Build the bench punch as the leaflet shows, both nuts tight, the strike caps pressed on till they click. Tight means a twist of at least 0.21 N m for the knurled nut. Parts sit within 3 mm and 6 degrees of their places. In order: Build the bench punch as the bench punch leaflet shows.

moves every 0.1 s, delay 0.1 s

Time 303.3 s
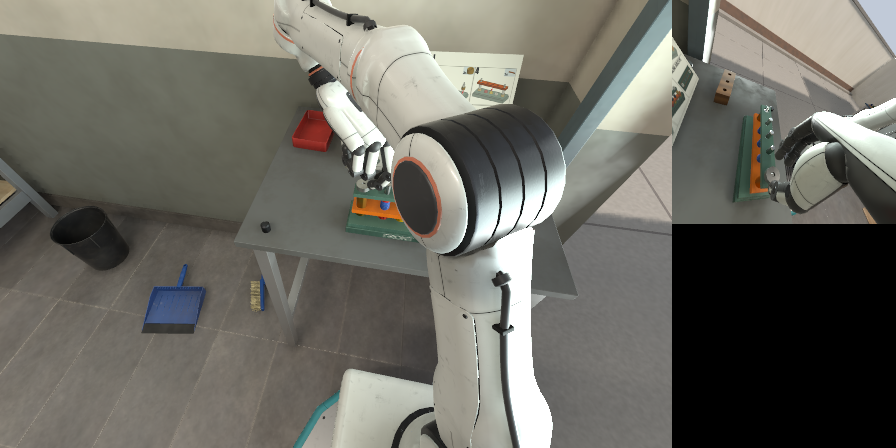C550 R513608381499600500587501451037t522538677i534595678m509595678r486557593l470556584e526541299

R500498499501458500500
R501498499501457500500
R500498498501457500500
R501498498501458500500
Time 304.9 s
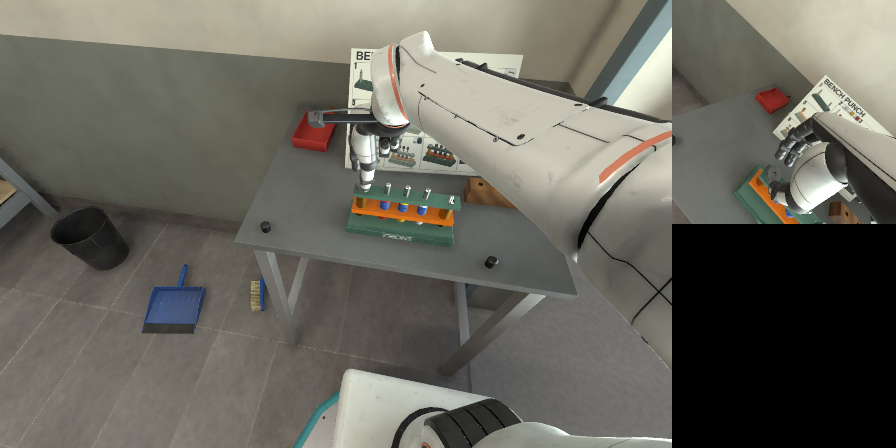C549 R514608382501600499485501599037t522538677i534595678m509595678r486557593l470556584e547531250

R502499500500477502500
R501499500500477502500
R501499500500476501500
R501500500500475501500
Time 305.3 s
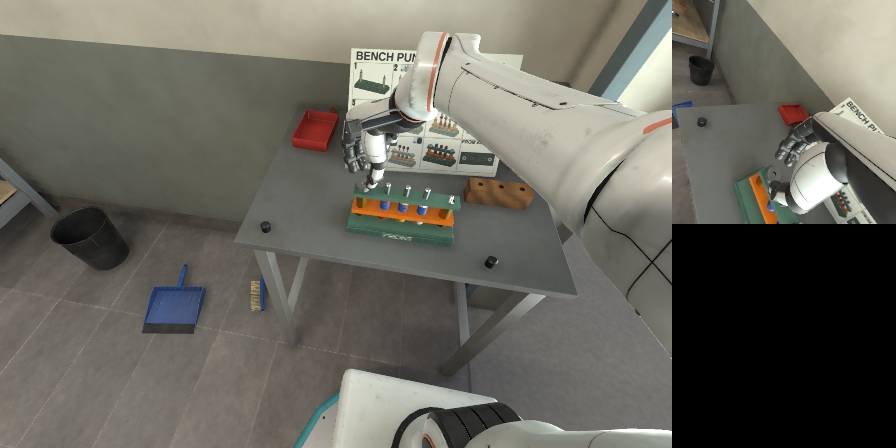C549 R514608383501600499451501587037t522538677i534595678m509595678r486557593l470556584e545531253

R501500500500473502500
R501499500499471501500
R501499500499467501500
R501500500499464501500
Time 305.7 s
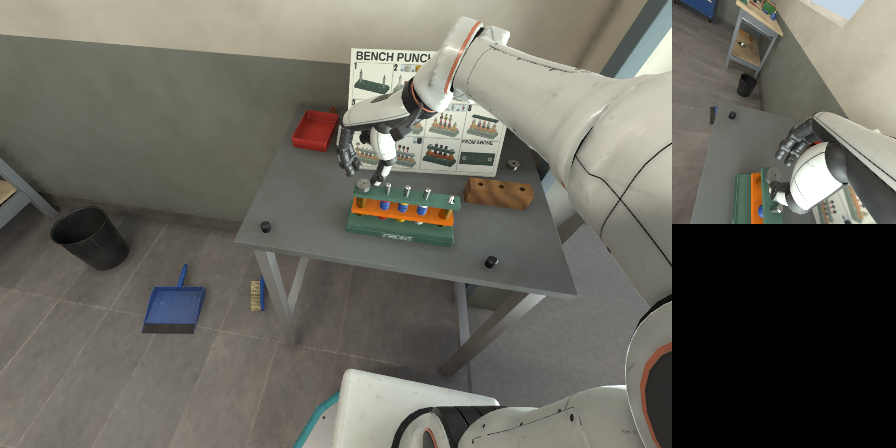C549 R513608383502600500420501560037t522538677i534595678m509595678r486557593l470556584e544530262

R501500500499461501500
R501499500498459501500
R501500500498460500500
R500501501498465500500
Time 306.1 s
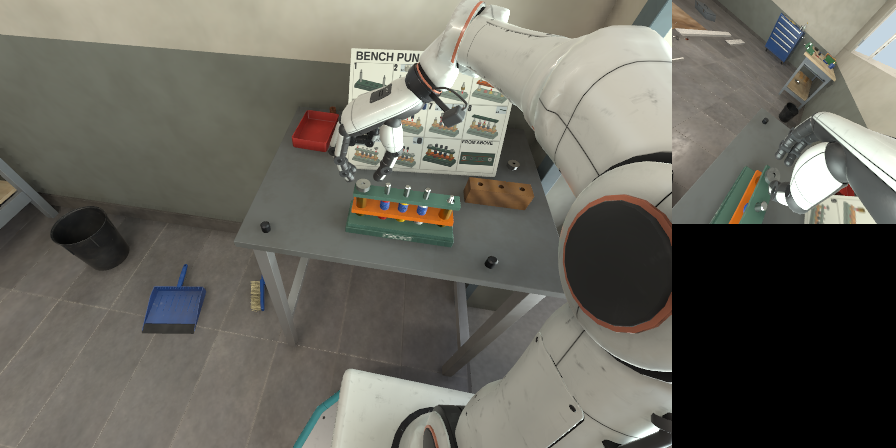C549 R513608382501600502400501505037t522538677i534595678m509595678r486557593l470556584e544532280

R501502500497472500500
R502504499497478500500
R502508499498485500500
R501512499498490500500
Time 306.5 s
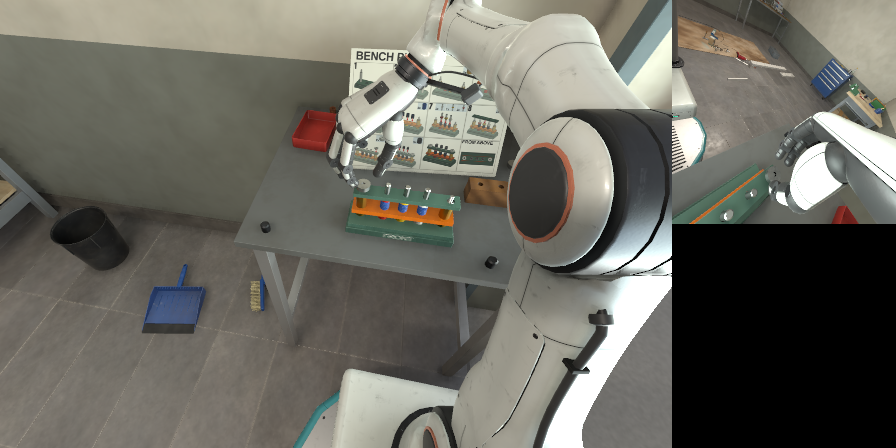C550 R513609382500600502409501459037t522538677i534595678m509595678r486557593l470556584e544537296

R500512499499493500500
R500509499
R501505499499499500500
R501503499
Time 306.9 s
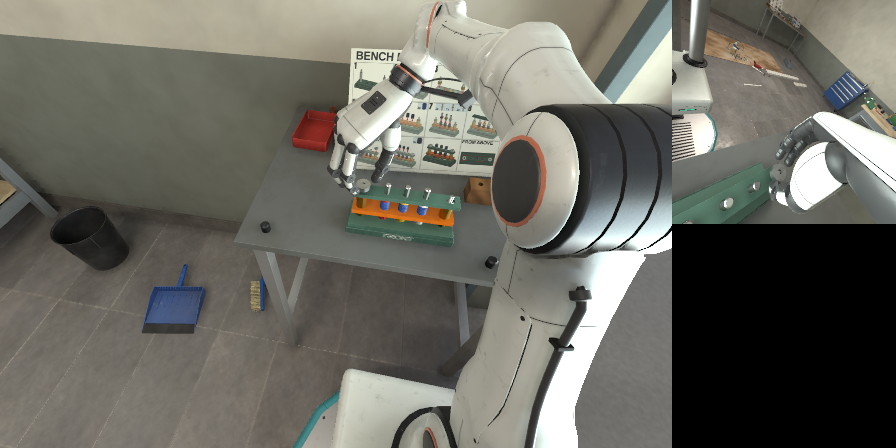C550 R513614382500600501413501452037t522538677i534595678m509595678r486557593l470556584e543539299

R501501499500500500500
hold
hold
R500499499t500505500i500494500m500495500
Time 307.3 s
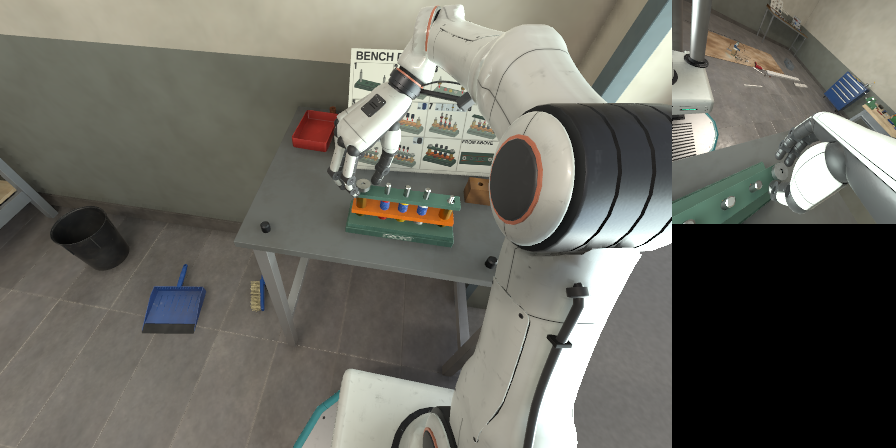C550 R513615382500600500413501451037t522538677i534595678m509595678r486557593l470556584e543539299

hold
Rt500505500i499494500m500495500
Rt500501500i499494500m500495500
R500500499t500499500i500494500m500495500
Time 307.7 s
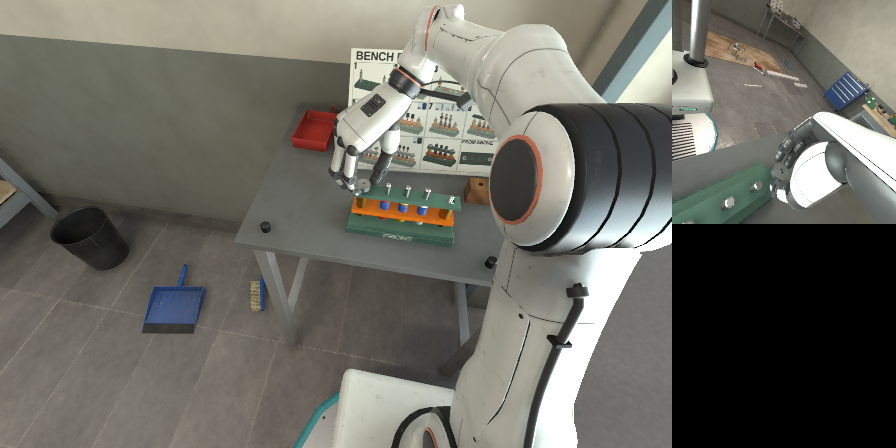C550 R513615382501600500413501451027t522542677i534590678m509590678r486557593l470556584e543539299

Ri500499500m500498500
Rt500506499i500498499m500499499
Rt501512497i499496498m500498498r500500496l500501497
Rt501515497i499494498m500496498l501501496
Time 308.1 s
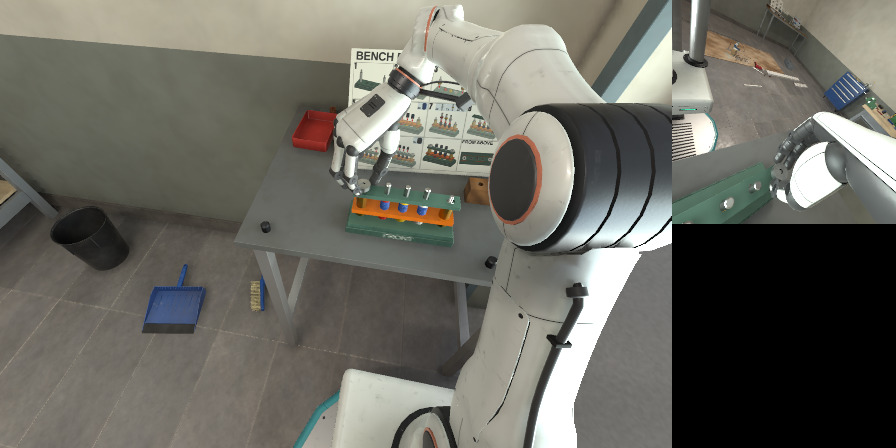C550 R512615382500600500413501451025t522542677i534587678m509588678r486557593l470556584e543539299

Rm500495498r500500496
Rt501513497i499493498r500500496l501501496
Rr499500496
Rr499501496l500501497
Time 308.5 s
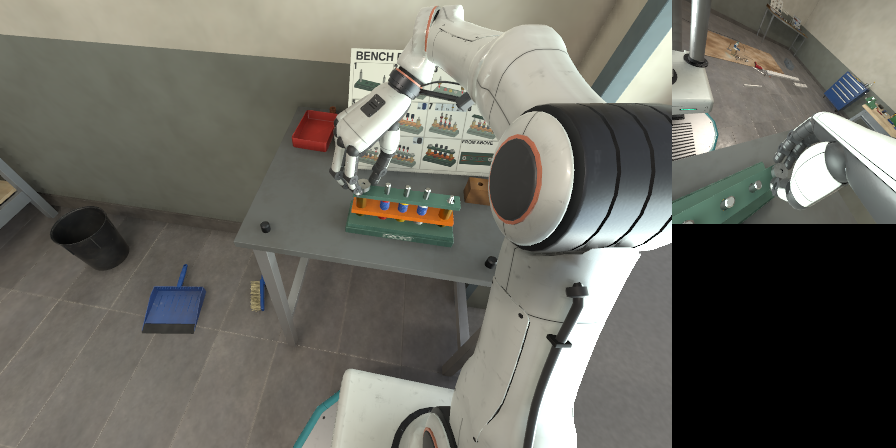C550 R513615382500600500413501451023t521543677i534587678m509588678r486557588l470557579e543539299

Rr500501496l500501497
hold
Rr500501496l500501497
R500499499500504500500
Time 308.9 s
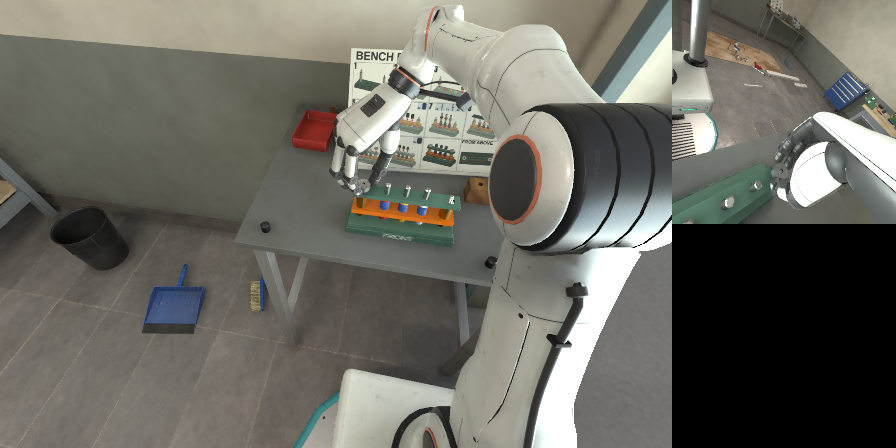C550 R513615382501600500413501451023t521543677i534587678m509588678r486558583l470558576e543539299

R500499499500511500500r499501497l500501497
R501499498500516500500
R501499498501518500500r500502498
R500499498501518500500
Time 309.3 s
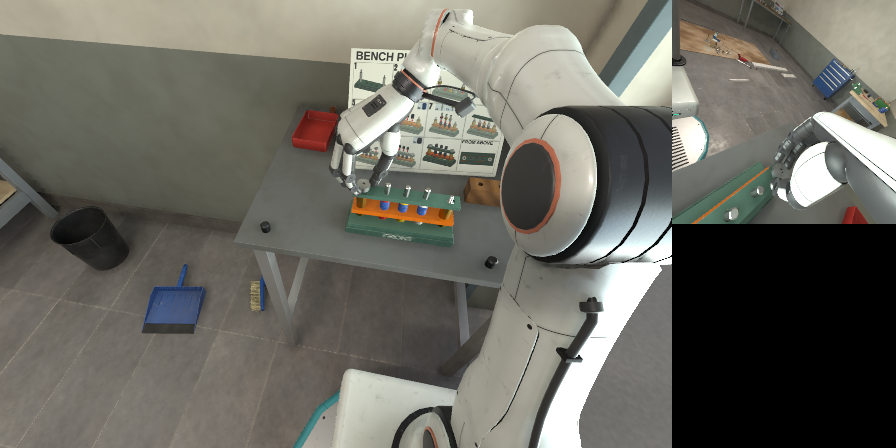C550 R513615382501600499405501467023t521543677i534587678m509588678r486559580l469559573e544537296

R500499498501518500500
R500499498501518501500
R500499498501519501500
R500500498501518500500t503513497r499501500
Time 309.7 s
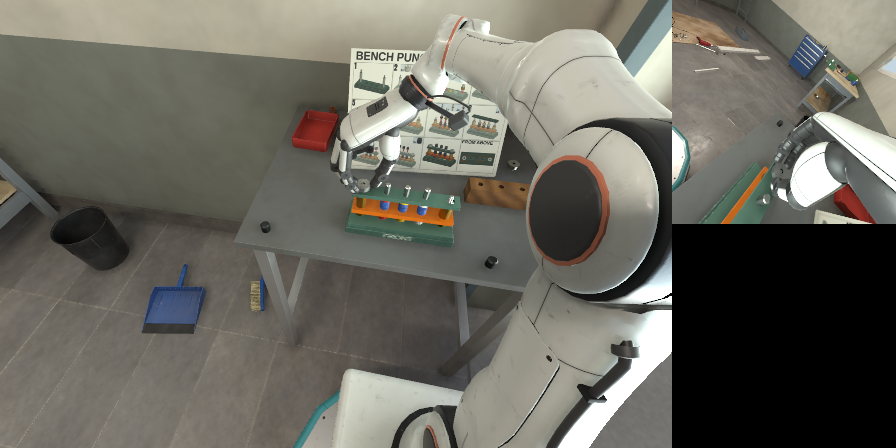C550 R513615383501600499400501498023t521543677i534587678m509588678r486560579l469559572e545534286

R500499498501518500500
R500499498501520500500
R500499498501523500500
R500499498501525500500
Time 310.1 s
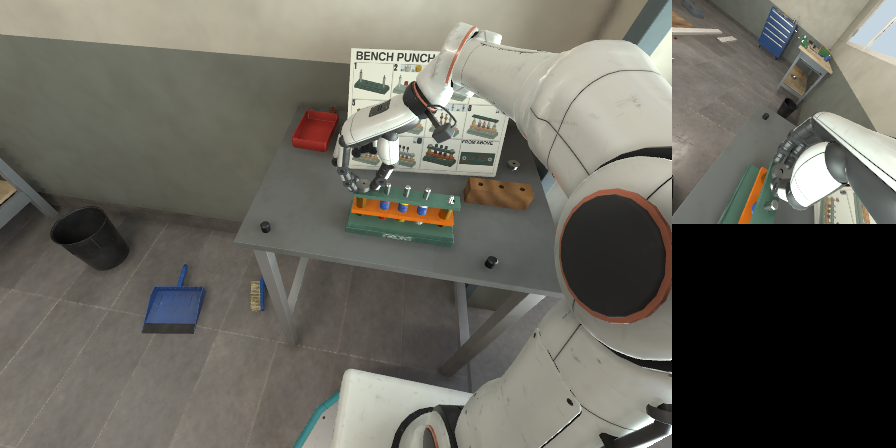C550 R513615383501600499403501525023t521543677i534587678m509588678r485561579l469559572e544532279

R500499498501525500500
R500499498502526500500
R500499498502526500500
R500499498501526500500
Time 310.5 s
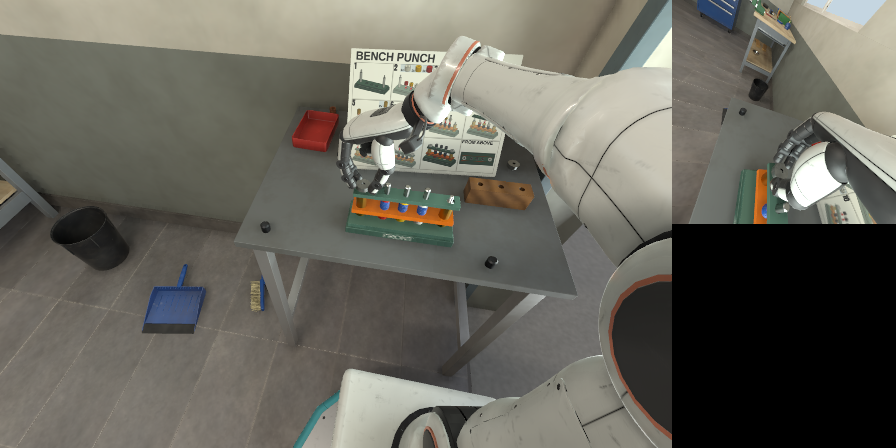C550 R513615383500600499420501560023t521543677i534587678m509588678r485561579l469559572e544531266

R500499498501526499500t504513497i498493498
R499500498501525499500
R499500498501524499500
R500500497500523499500
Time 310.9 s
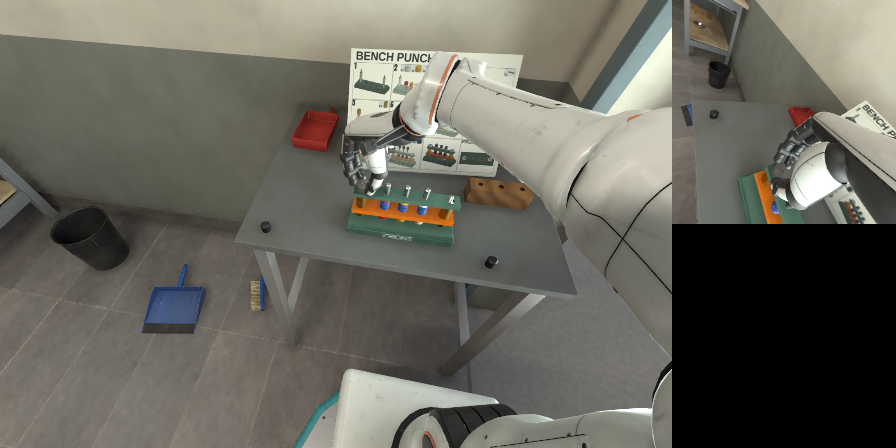C549 R513615383500600499448501586023t521544677i534587678m509588678r485561579l469559572e544531256

R500500498500522500500
R499500498501521500500
R499500498501521499500
R499500498500522499500
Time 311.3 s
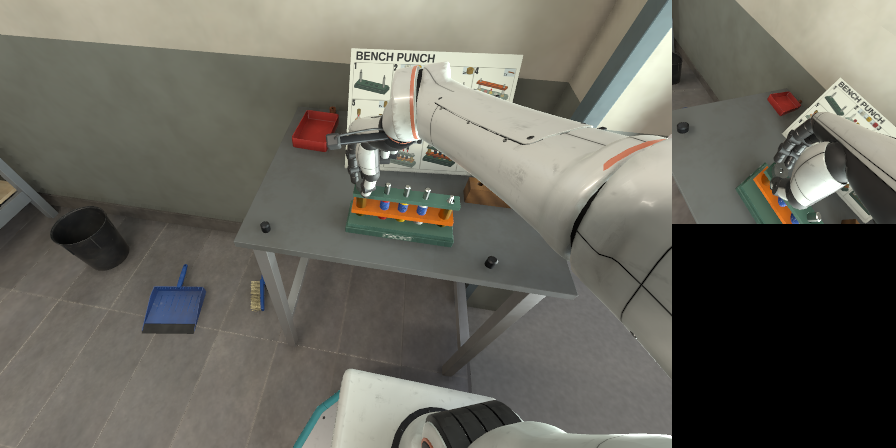C549 R514615382499600499479500598023t521544677i534588678m509589678r485561579l469559572e546531251

R499500498499523499500
R499500499499525499500
R499500499500526499500
R500499499500526499500
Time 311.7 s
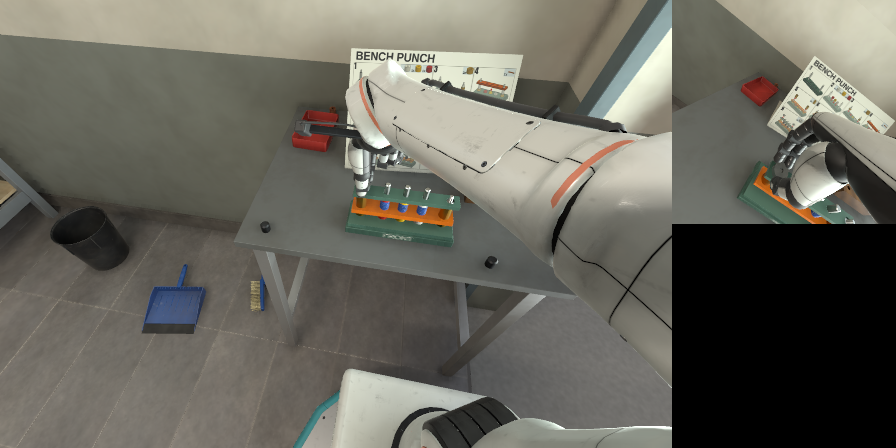C549 R514615382498600500521501598023t522545677i534588679m509589678r485561579l469559572e547531254

R500499499500524499500
R500499499499521499500
R499499499499516499500
hold
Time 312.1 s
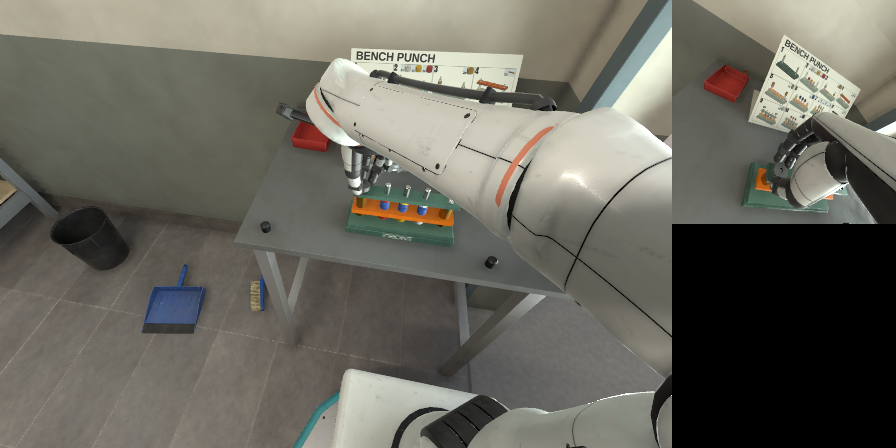C549 R514615382498600500548501588023t522545677i534588679m509589678r485561579l469559572e546530258

R500499499
hold
hold
R500499499500505500500
R500499499500510500500
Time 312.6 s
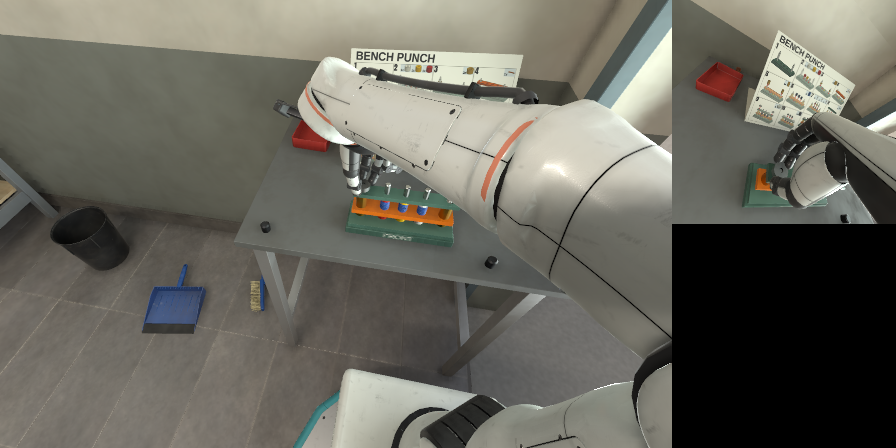C549 R514615382499600500551501586023t522545677i534588679m509589678r485561579l469559572e545530260

R500499499499515500500t503511497i498490497m499493498
R500500499499518500500
R500500499499519499500
R500500499499519499500
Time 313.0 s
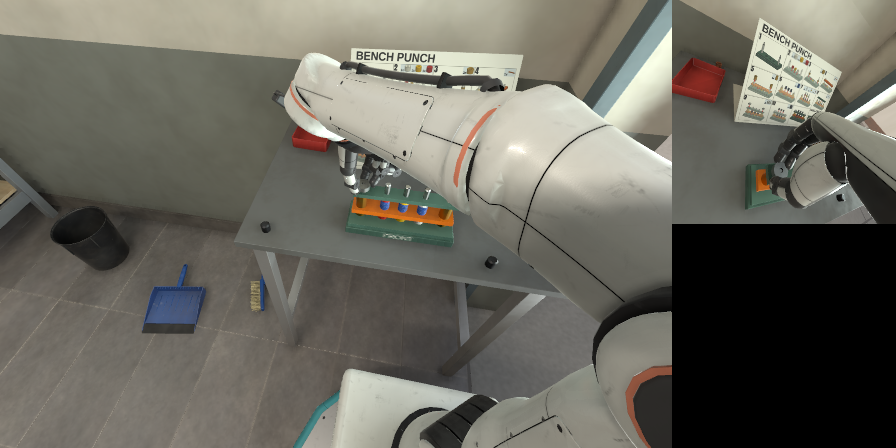C549 R514615382498600500568501574023t523545677i534588679m508588678r485561579l469559572e542531265

R499500499499515500500
R499499499500511500500
hold
R500500499499502500500t501511497m500495498
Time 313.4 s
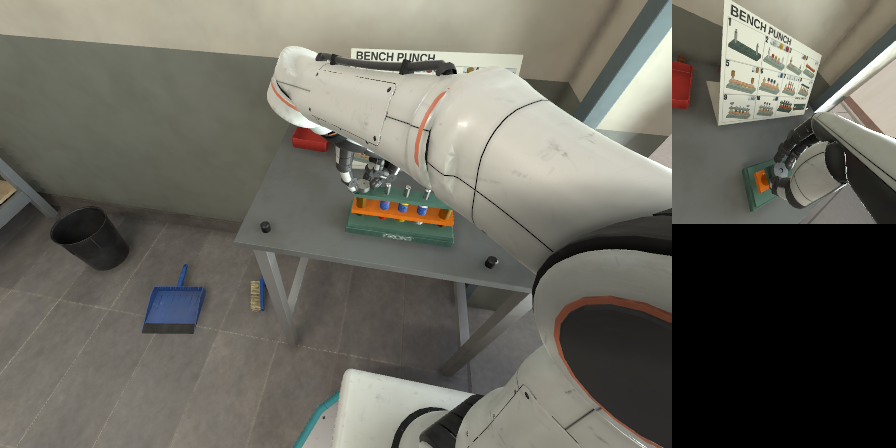C550 R514615381499600501583501556022t523544677i534588679m508588678r485561579l469559572e538531272

hold
hold
R500499498500505500500
R500499499500510500500
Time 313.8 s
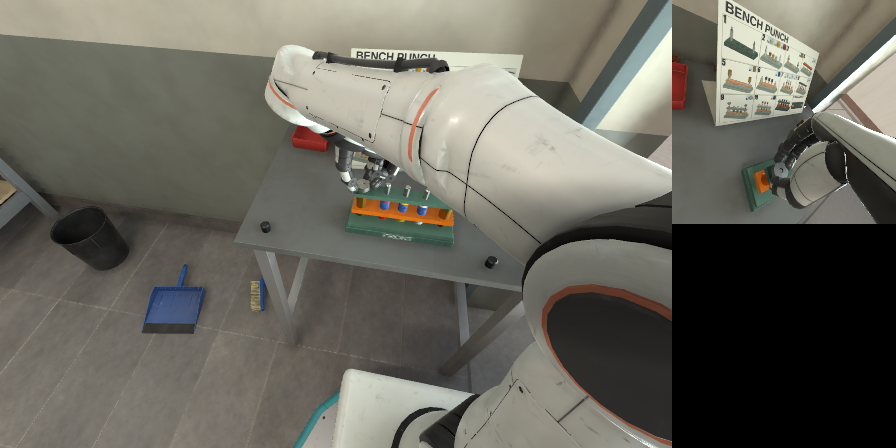C549 R514615382499600500584501555022t523544677i534588679m508588678r485561579l469559572e538531272

R500500499500514500500
R500500499499517500500
R500500499499519500500
R500499499499519500500
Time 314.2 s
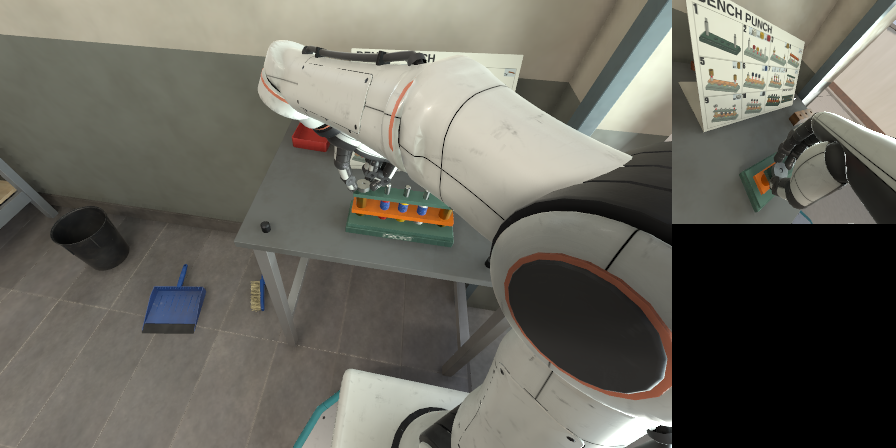C549 R513615381499600501594501533023t523544677i534588679m508588678r485561579l469559572e533533280

R500499499499516500500
R501500498500512500500
R501500498500507501500
hold
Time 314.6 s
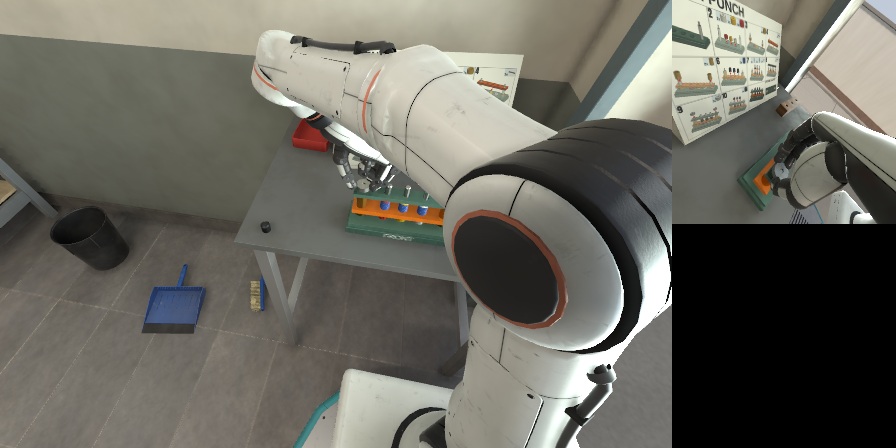C550 R513615382500600501599500516023t520544677i533587678m510588678r485561579l469559572e531535284

hold
Rt504514496m499493497
Rt504518494i498489496m499491496
Ri498488496
Rm499490496
R501500497500504501500t505518495
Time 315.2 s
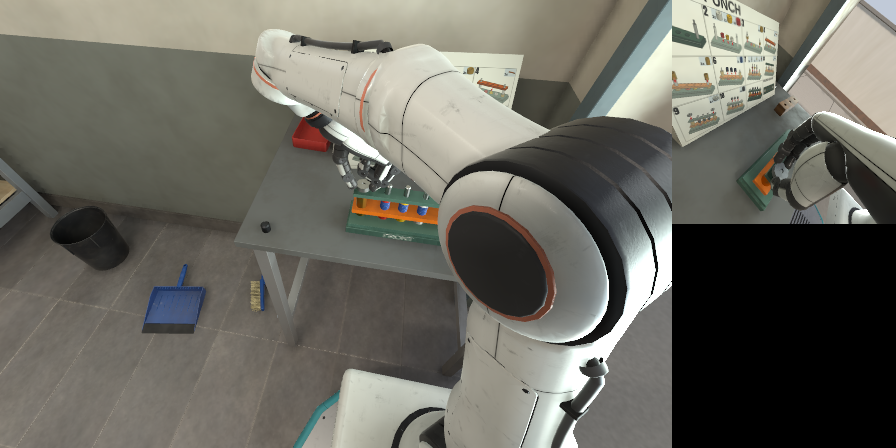C550 R513615382500600500599500514022t520544676i533587678m510588678r485561579l469559572e530535285

R501500497500507501500
R501500497500510502500t505519495
R501500497501512502500
R501500497501512502500
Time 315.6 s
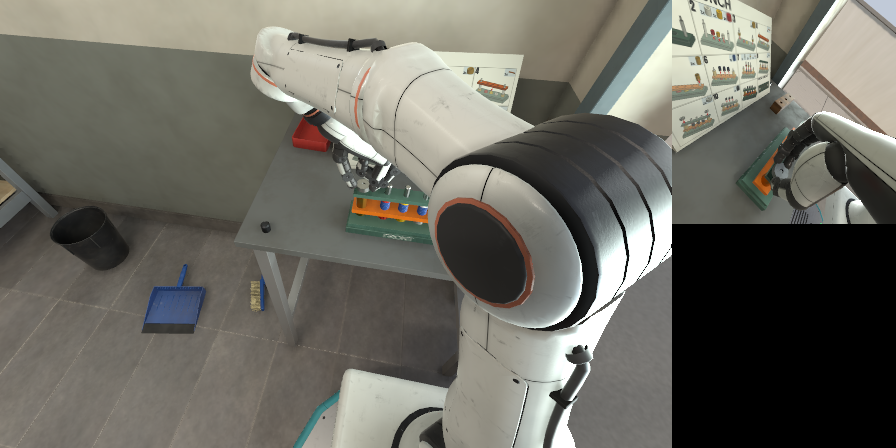C550 R513615382501600500600499506022t521545676i534586678m511589679r485561579l469559572e529536287

R501500497500512502500
R501501497500513502500
R501501497500512502500
R500500497500509502500
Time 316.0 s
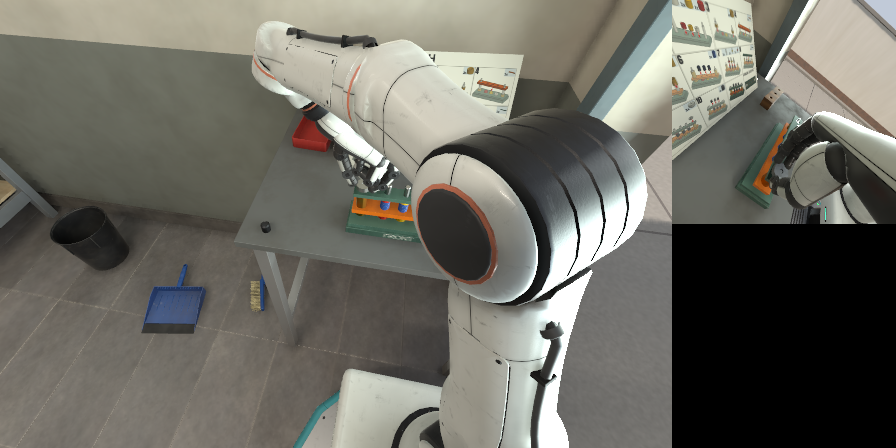C550 R513615382501600500599500488021t524545676i534586678m510588678r485561579l469559572e527538292

R500500498500507502500t501518495i498490497m499489495
hold
hold
hold
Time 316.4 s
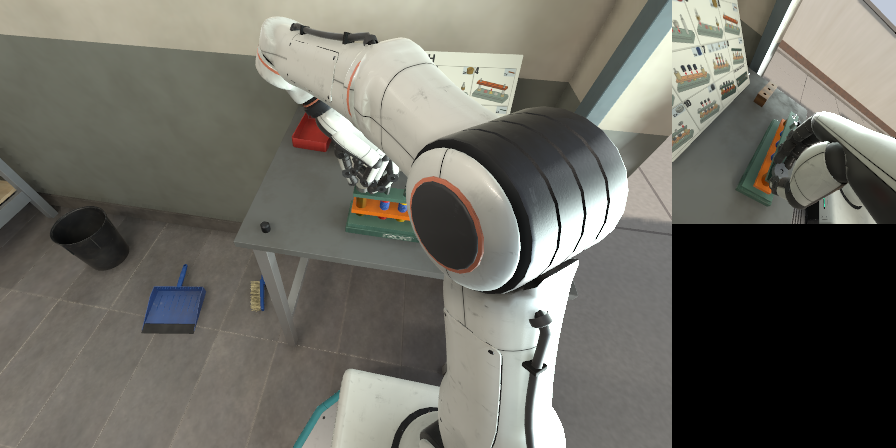C550 R513615382499600501598501482021t524545676i533586678m509588678r485561579l469559572e527538294

R500500497500503500500
R500500497500506500500
R500500497500509500500
R500501496499511501500t500518495
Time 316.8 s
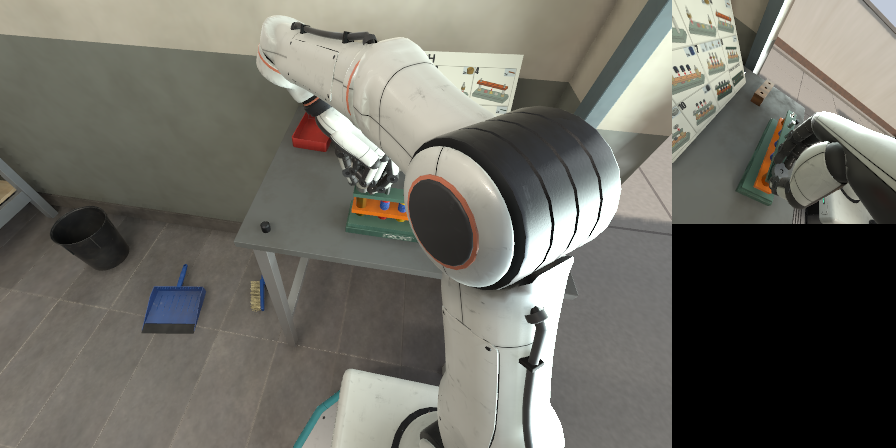C550 R513615382499600501597501476021t524545676i533586678m509588678r485561579l469559572e527539295

R500501497499511501500
R500501497499511500500
R500500497499511500500
R500500497500511500500
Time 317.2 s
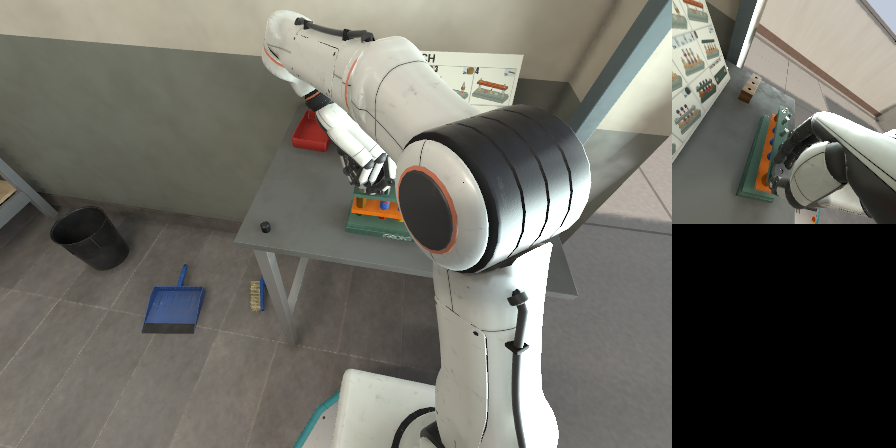C550 R513615381500600501592501460021t524545676i533586678m509588678r485561579l469559572e526541299

R500501497500509501500
R500500497499507501500t499518495i499491497
hold
hold
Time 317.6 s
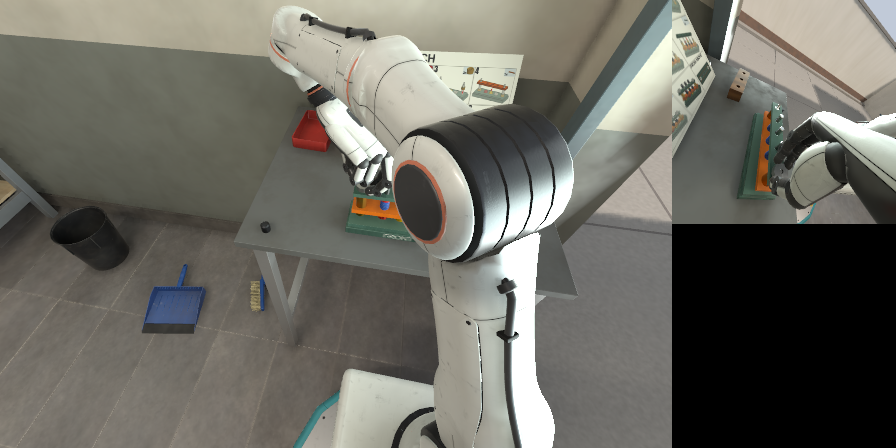C550 R513615381499600501586501449021t523545677i534586678m509588678r485561579l469559572e525542302

hold
R499500497500504500500
R499500497500509500500
R500501497499514500500
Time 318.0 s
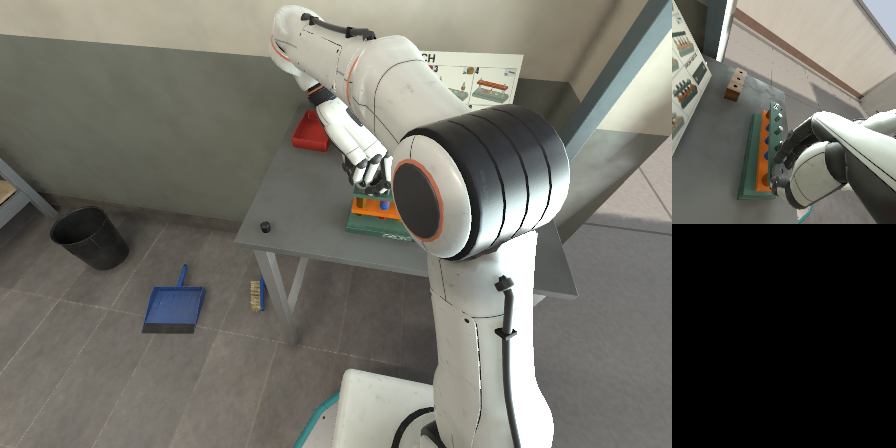C550 R513615381500600502584501445021t523544677i534585678m509588678r485561579l469559572e525543302

R500501497499516501500
R499500497500517501500
R499500497500516500500
R499500497499513500500
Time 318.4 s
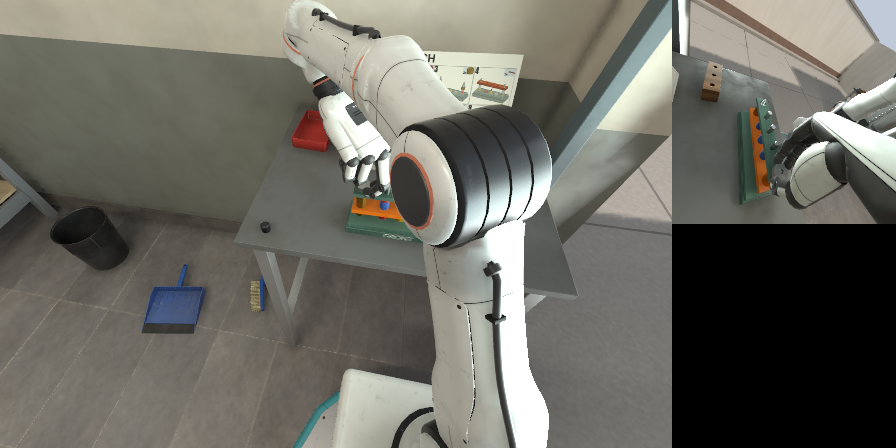C550 R513615381500600502568502427021t523544677i534585678m509588678r485561579l469559572e526545307

R499500497499510501500
R499500497499506501500
hold
hold
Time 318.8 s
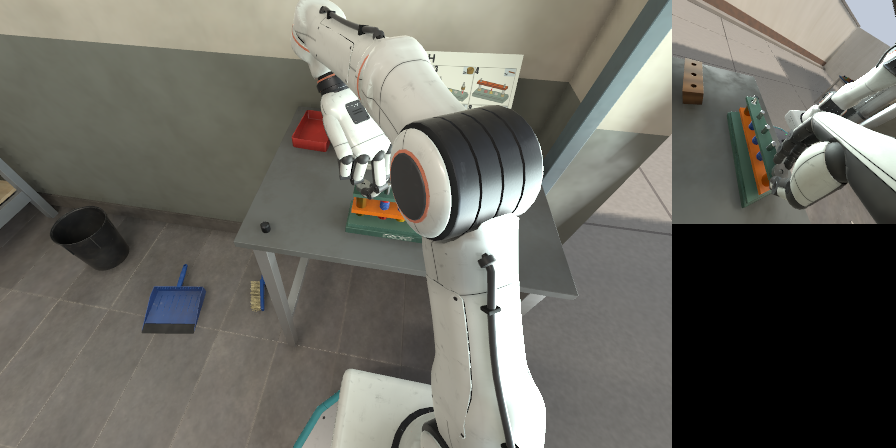C550 R513615381500600501559501419021t523544677i534585678m509588678r485561579l469559572e526547309

R499500497t499514496i499494498m499492497
Rt500505499i500498500m500497499
Rt500499500i500501500m500501500
Rt500499500i500502500
Rt500499500i500502500m500502500
Rt499498500i500502500m500503500
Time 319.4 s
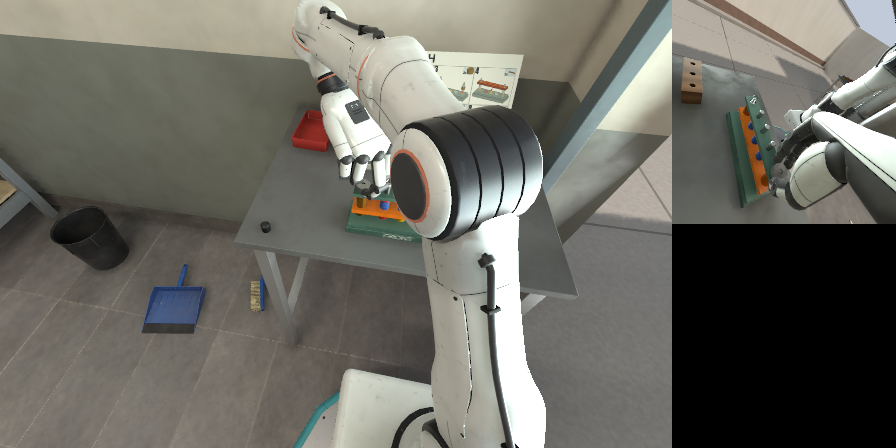C550 R513615381500600501559501419026t524542677i534587678m509589678r485561579l469559572e526547310

Rt499495500i500507500m500506500r500499502l500499502
Rt498495500i499508500
Rt498497500i499506500r500497508l501497507
Rt499500500r500498506l501499504
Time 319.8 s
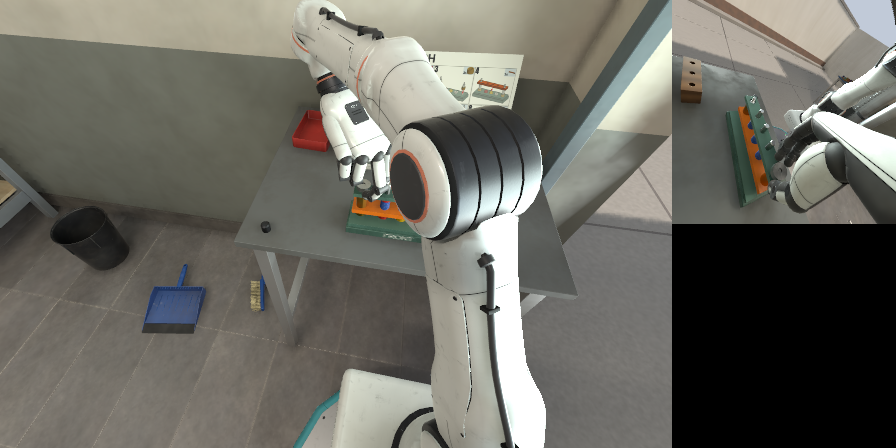C550 R513615381500600501559501419037t522537677i534594678m509595678r486560581l468558574e526547310

Rl501498507
Rr500500503l501499506
R501498499r500500503
R501494498r500500503
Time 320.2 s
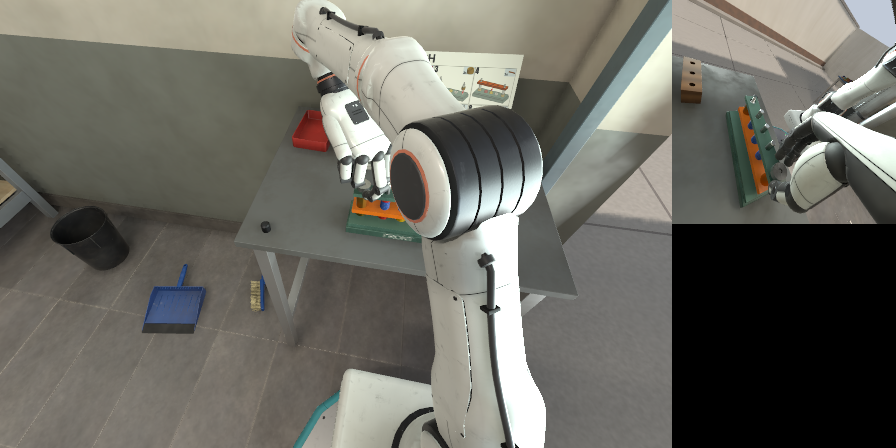C550 R513615381500600501559501419037t522537677i533595678m509595678r486558588l470556582e526547310

R501489498501499500500r500500503l500500501
R501486498501495500500r500500503
R501485498500490500500
R501488499500486500500r500499502
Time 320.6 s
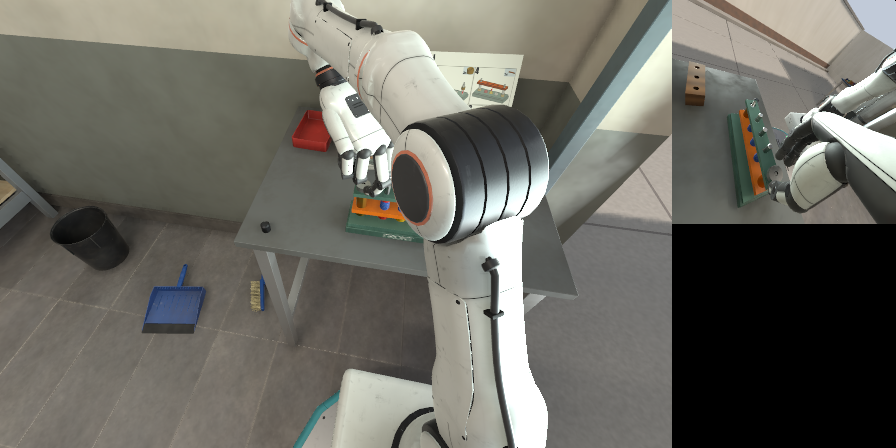C550 R513611381499600501563501423037t522537677i533595678m509595678r486558592l469556584e526546308

R501492499500482500500
R501495499500475500500
R500497499500468499500
R500498499500462499500
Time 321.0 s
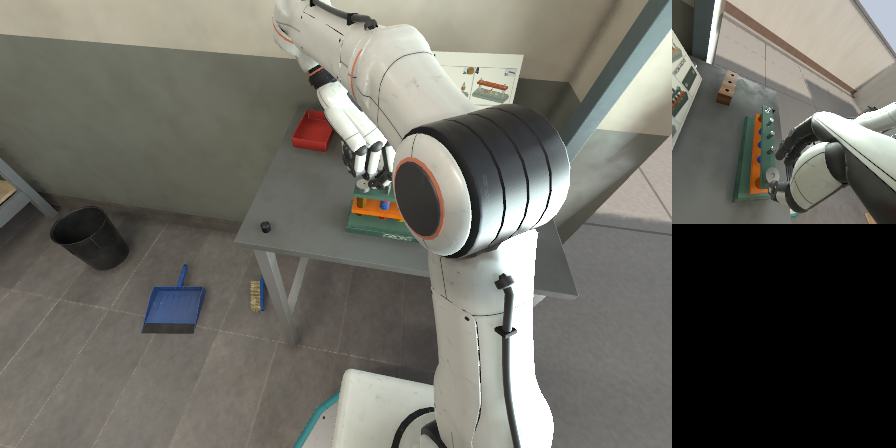C550 R513608381499600500585501447037t522537677i533595678m509595678r486557594l469556584e526543303

R500499499501457500500
R501499498501456500500
R501498498501456500500
R500498498502456500500
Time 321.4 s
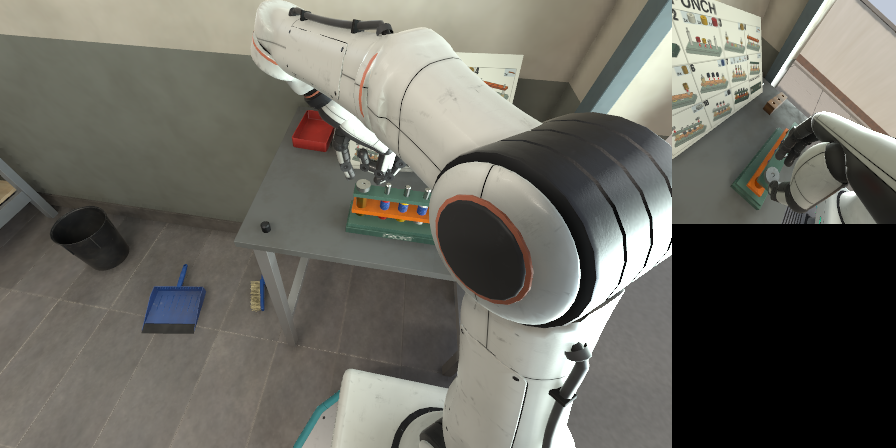C550 R514608381499600499600501509037t522537677i533595678m509595678r486557594l469556584e530536288

R500498498502456501500
R501498498501456501500
R501498499501455501500
R501498499502456501500
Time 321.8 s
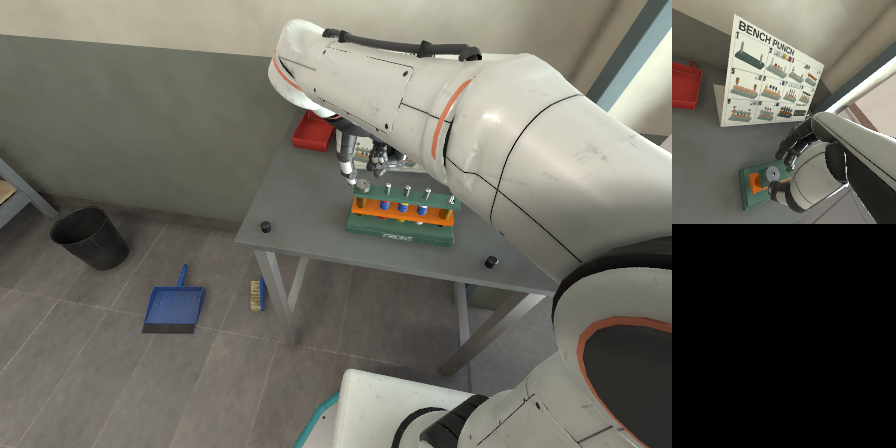C549 R514608382500600498571502570037t522537677i533595678m509595678r486557594l469556584e540531269

R502498499502457501500
R502499498502463501500
R501499499502469501500
R501498499502472502500
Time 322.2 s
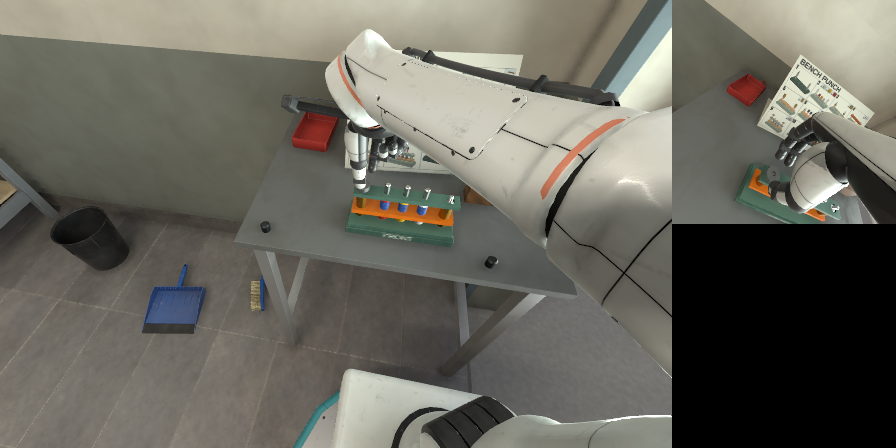C549 R514608382501600498518502598037t522537677i533595678m509595678r486557594l469556584e547531255

R502498500501474502500
R502498500501476501500
R502500500501477501500
R502500499500477501500
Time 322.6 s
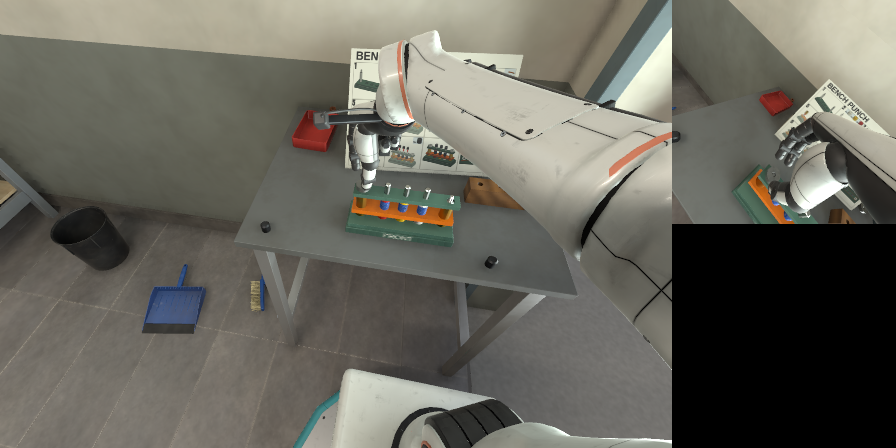C549 R513608382501600499479501598037t522537677i533595678m509595678r486557594l469556584e547531251

R502500499500477501500
R501499500500476502500
R501500500500477502500
R501502499500479501500
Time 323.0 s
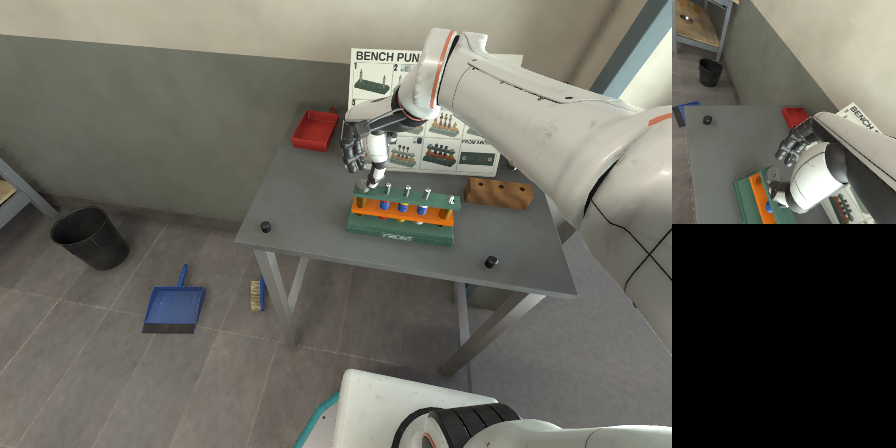C549 R514608383501600500446501584037t522537677i533595678m509595678r486557594l469556584e545531253

R501505499500482501500
R501510499499487501500
R501514499499491501500
R501512499499495501500
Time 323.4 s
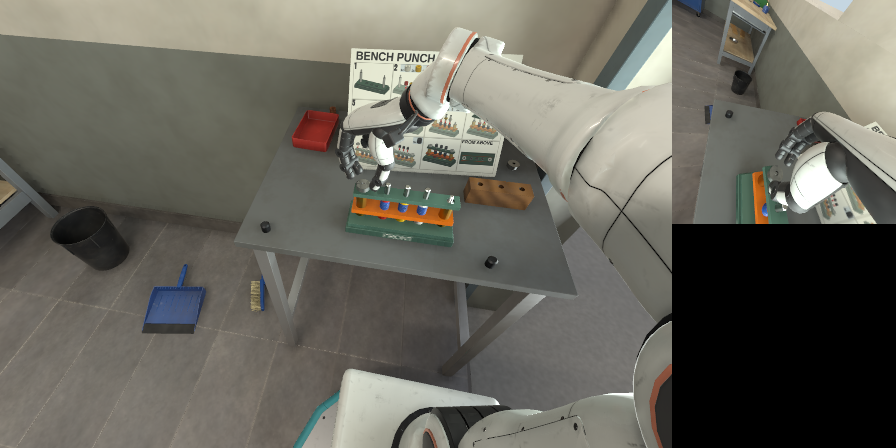C549 R513611382501600500427501568037t522537677i533595678m509595678r486557594l469556584e544530259

R501508499500497501500
R500505499
R501504499500500500500
hold
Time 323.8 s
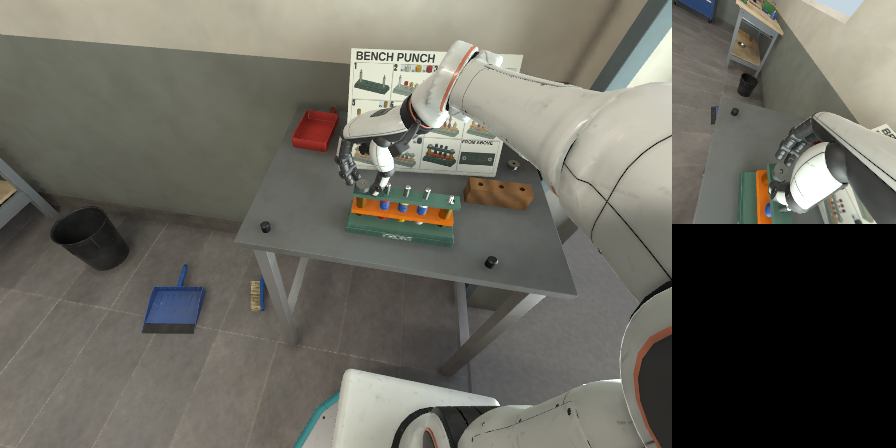C549 R513615382500600500424500565037t522537677i533595678m509595678r486557594l469556584e544530262

hold
hold
R501499501t500505500i500496500m500496500
R501500502t500506500i500495500m500495500
Rt500506500i500495500m500495500
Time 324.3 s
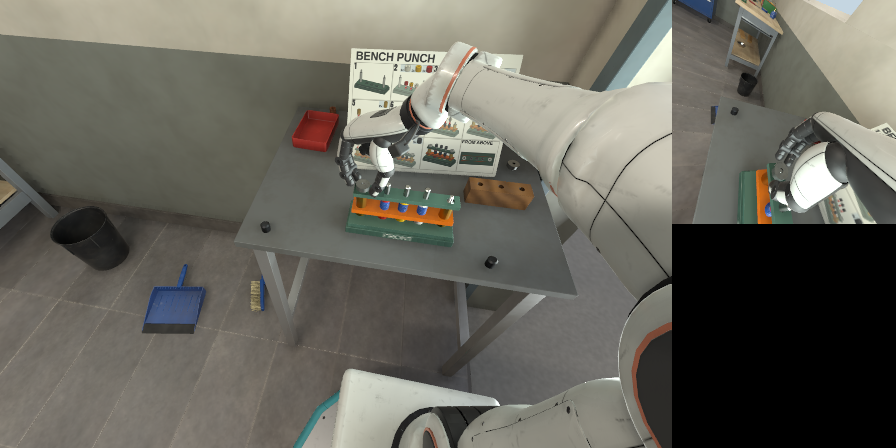C549 R513615383500600500424501565033t522540677i533593678m509593678r486557594l469556584e544530262

R500499500t500505500i500495500m500495500
Rt499501499i500495500m500495500
Ri500495500m500495500
Rt500507498i500498499m500498499
Rt501516496i499496498m499496497r500501497l501500498
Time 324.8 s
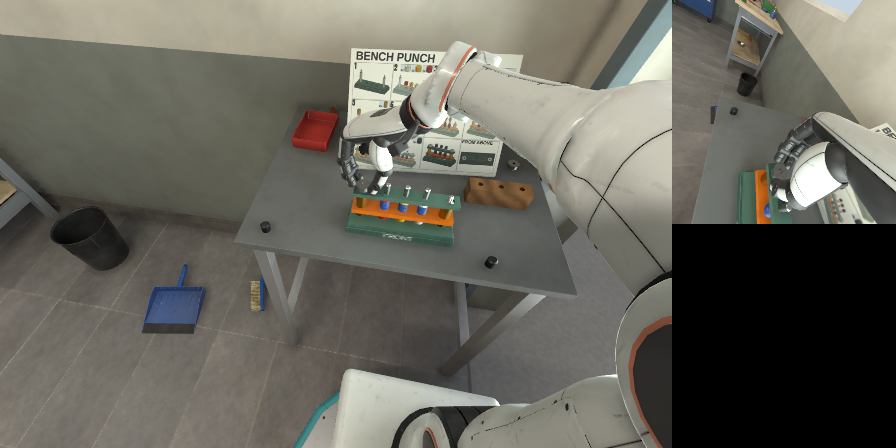C549 R513615383500600500424500565025t521541677i534588679m509587679r486557594l469556584e544530263

Rt502523494i499493497m499493496r500500496l501501496
Rt503523494i498491497m499491496r500500496
Rt503521494r500500496l501501496
R500499500r500500496l501501497
